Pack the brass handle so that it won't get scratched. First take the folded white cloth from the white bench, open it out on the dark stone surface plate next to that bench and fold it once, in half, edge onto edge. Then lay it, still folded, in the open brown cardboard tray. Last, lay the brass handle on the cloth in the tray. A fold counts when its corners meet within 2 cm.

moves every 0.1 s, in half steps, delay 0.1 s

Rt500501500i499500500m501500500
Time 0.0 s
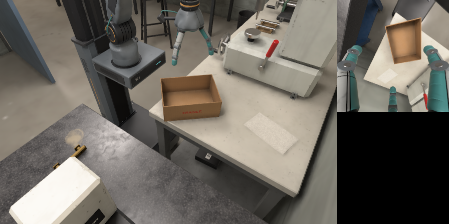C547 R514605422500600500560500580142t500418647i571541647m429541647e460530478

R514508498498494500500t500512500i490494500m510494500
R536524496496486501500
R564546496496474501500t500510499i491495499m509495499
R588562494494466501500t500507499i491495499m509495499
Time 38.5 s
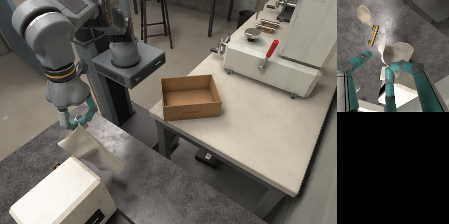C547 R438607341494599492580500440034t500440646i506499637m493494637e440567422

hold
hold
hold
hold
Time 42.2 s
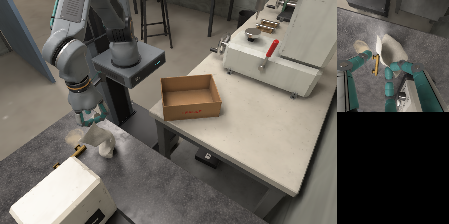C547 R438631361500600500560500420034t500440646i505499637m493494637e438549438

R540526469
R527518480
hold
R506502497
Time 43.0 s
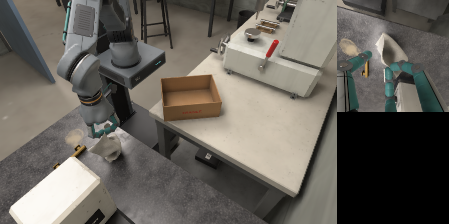C547 R445636356500600500560500420034t500440646i505499637m493494637e441555432

hold
hold
hold
hold
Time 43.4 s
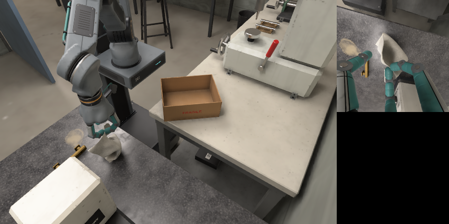C547 R445636356500600500560500420034t500440646i505499637m493494637e441555432

hold
hold
hold
hold
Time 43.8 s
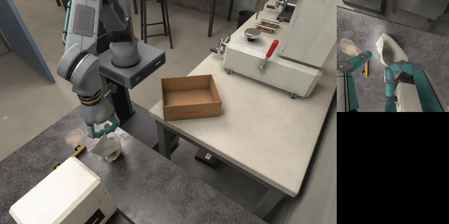C547 R445636356500600500560500420034t500440646i505499637m493494637e441555432

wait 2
R515502490
R531506477
R545512465
R550514460
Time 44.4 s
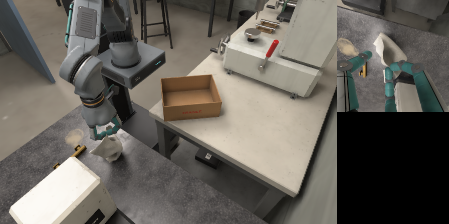C547 R448637353500600500560500420034t500440646i505499637m493494637e442556431

R552516459
R550516460500500498500
R551520462
R549524462498500498500
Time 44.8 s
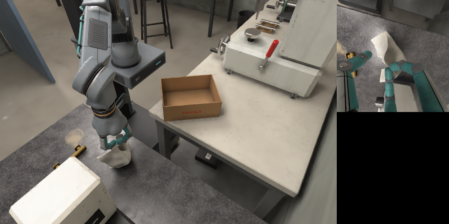C547 R456639346500600500560500420034t500440646i505499637m493494637e446564424

R547526464495500497500
R545528465493500497500
R541532467493500497500
R542536469493500497500
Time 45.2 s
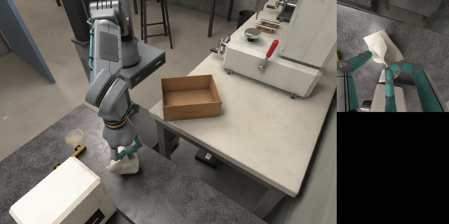C547 R464644340501600498560498420034t500440646i505499637m493494637e450573419

R540536471493500497500
R540536471491500497500
R536534472491500497500
R532532475493500497500
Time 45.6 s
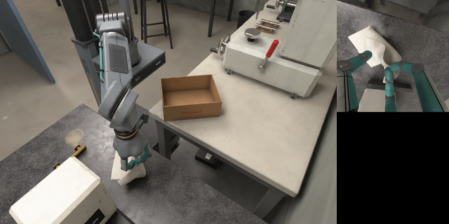C547 R471650335502600495560494420034t500440646i505499637m493494637e454580416

R523520482
hold
hold
hold
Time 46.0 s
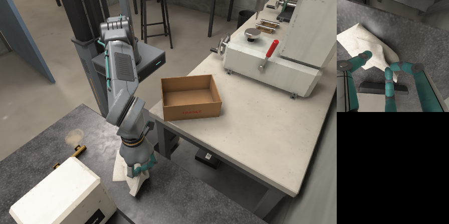C547 R474654332503600493560492420034t500440646i505499637m493494637e456586414

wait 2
R509510505498500498500
R518524509496500499500
R524534512493500497500
R525534514493500497500
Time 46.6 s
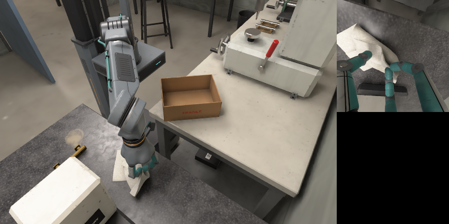C547 R476656332504600492560491421034t500440646i505499637m493494637e456585414

R518522509
hold
hold
hold
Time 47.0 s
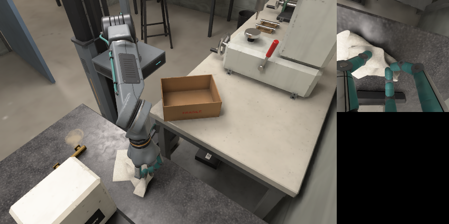C547 R479660334505599489560488421034t500440646i505499637m493494637e458582416

hold
Rt500512500i512511510m491516510
Rt500514500
hold
Rt500508500
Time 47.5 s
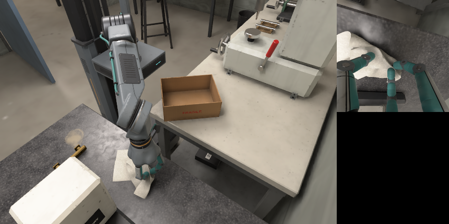C547 R479660334505599489560488421035t500450647i512506644m488505644e458582416

Rt500511500
Rt500512500
Rt500512500
Rt500512500
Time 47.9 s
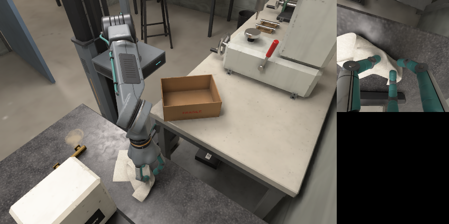C547 R479660334505599489560488421034t500463647i517509647m484509647e458582416

Rt500506498i489494495m511494495
Rt500512495i479488489m521488489
Rt500508496i482490491m517490491
Rt500502499i492497497m507496498
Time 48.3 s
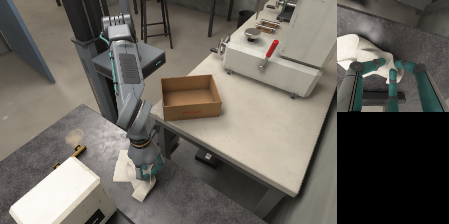C547 R479660334505599489560488421013t500475644i509504643m492504643e458582416

Rt500497501i495501499m504501500
Rt500496502i496502500m503502501
Rt500496502i497502501m501502501
Ri498502501
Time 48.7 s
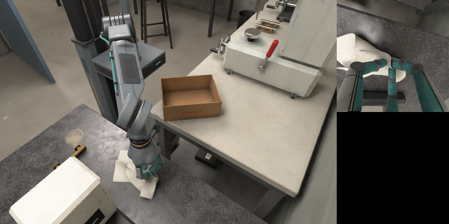C547 R479660334505599489560488421012t500476644i509503644m492503644e458582416

Rt500500502i515511502m484511502
Ri517512501m482512501
Ri513508501m486509502
R499484504t500501500i504502500m496502501
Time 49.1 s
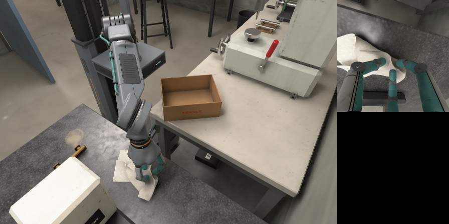C547 R479660334505599489560488421030t500474647i519511647m481511646e458582416

R499460506i499499500m501499500
R496434513500498502500
R492416524
R482408539505498503500
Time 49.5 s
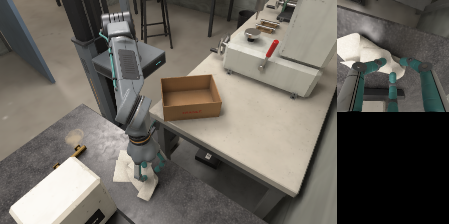C547 R479656334505599489560488421035t500475647i522513647m477513647e457579417

R473404557509500505500
R465402570513500506500
R462402577513500506500
R463410573513500506500
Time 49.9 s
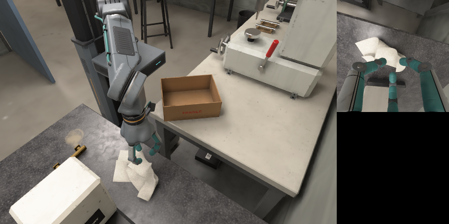C547 R475641342503600492561492421035t500475647i522513647m478513646e455568423

R468422564511500504500
R477446546509502505500
R486468527
hold
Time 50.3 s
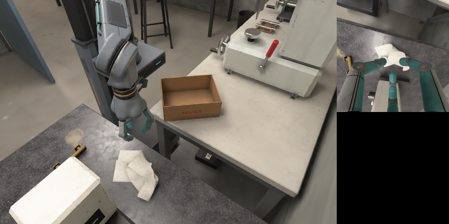C547 R470628353500600498561498421035t500475647i522513647m478513646e453558431

hold
hold
R498502500502498500500t500501500i499499500
R490522500504496501500t500505500i496497500m504498500
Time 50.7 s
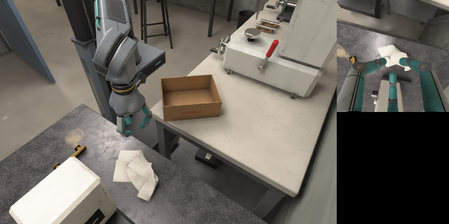C547 R469626354499600499560500420035t500475647i522513647m478513646e452557431

R478548499507494505500
R465578497511492508500i497498500m504498500
R457598497514490512500t500504498i495497498m505497498
R453610495516488512500t500501500i499500500m500499500
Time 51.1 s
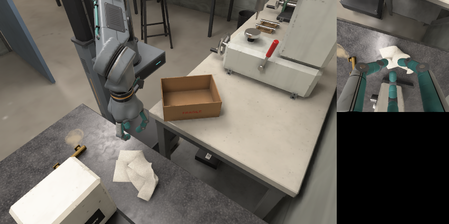C547 R466633354497600503563504422026t500480647i518510647m481511647e452560429

R451612496516488512500t500499500m500500501
R459604498512490510500
R472592500507494507500
R486574500505496505500
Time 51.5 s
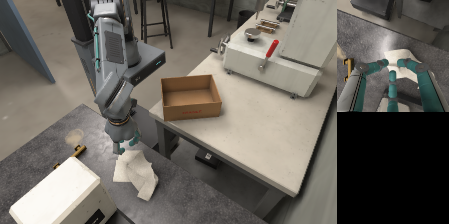C547 R458651353491599511567515427024t500480646i517510646m482510647e451569421

R492558501
R498538500
hold
hold
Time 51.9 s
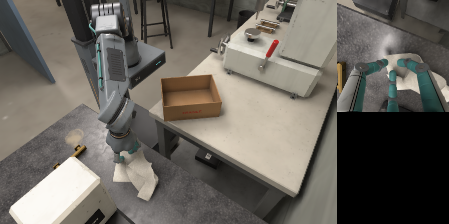C547 R456662353488598513568518429025t500480646i517510646m482510647e451574418

hold
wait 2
R498500502
R498504502
R498508502
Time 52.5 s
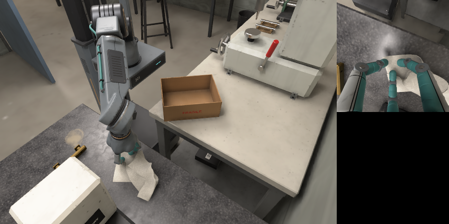C547 R456663353488598513568518429025t500480646i517510646m482510647e451575418

R500510502
R500510502
R500498502
hold
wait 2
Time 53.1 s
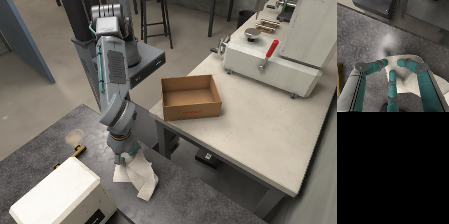C547 R456663353488598513568518429024t500480646i517510646m483510647e451575418

hold
Rm499501500
R500498502498502500500
R501500504498508500500
R501500508500514500500m499501500
R502500512500518500500
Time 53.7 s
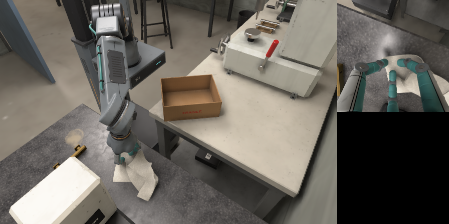C547 R456664353488598513567517428024t500480646i517510646m483510646e451575418

R502500514500520500500
R502500514500522500500
R502498514500522500500
R502500514500522500500m500500501
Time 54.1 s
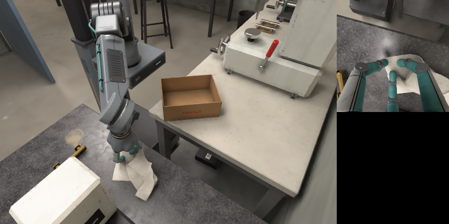C547 R457664355490598514559517421024t500480646i517510646m482510646e451573419

R502498514500522500500i501500501
R502500514500524498500
R502500514500524498500
R502500514500522500500i501501500
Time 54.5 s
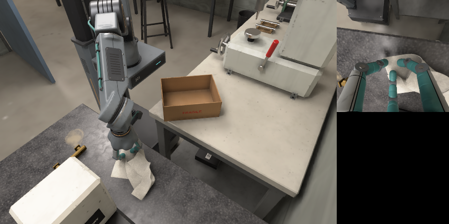C547 R457663357492599515548517414024t500480646i517510647m483510647e450572420

R502498514500522500500
R502498514500522500500m500499500
R502500514500522500500
R502498512500522500500
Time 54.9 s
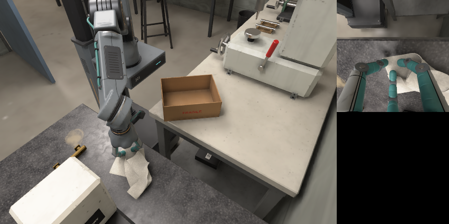C547 R457663359494599516536517408024t500480646i517510647m483510647e450570421

R502498514500522500500i501500500
R502498514500522500500
R500500514500522500500
R500500514500524500500i499500500
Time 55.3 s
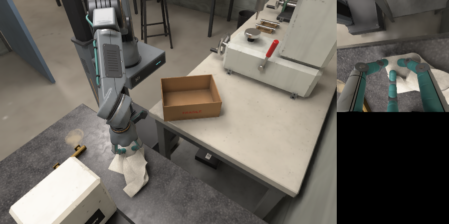C547 R458663361496599516525517405024t500480646i518510646m483510647e450569422

R502500514500524500500
R502500514500522500500m499500500
R502500514500522500500
R502498514500522498500
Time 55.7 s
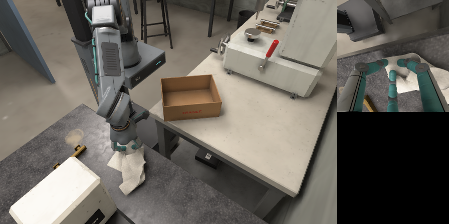C547 R458664363498599517512517402024t500480646i517510646m483510646e449567423

R502498514500522498500i501500500
R502500514500522500500i501500501
R502498514500522500500m499501500
R502498514502522500500
